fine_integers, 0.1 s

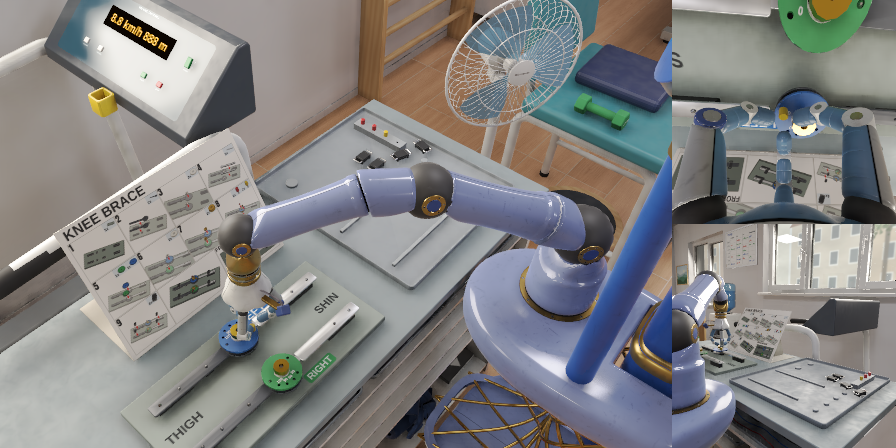R 478 473 73, 0 0 -100, 46 89 0, 23, tips 0 -19 133, 17 10 132, -17 10 132. Base. Camera -129 949 1138, 44 -53 -72, -76 -65 1
47848,47265,7265,-7409,-30513,-45,2252,0,-1938,13291,1666,954,13247,-1658,968,13218,0,0,0

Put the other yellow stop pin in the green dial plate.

47814,46792,7879,-7435,-30517,-35,2232,0,-1942,13301,1682,952,13241,-1674,966,13211,2,-25,-1
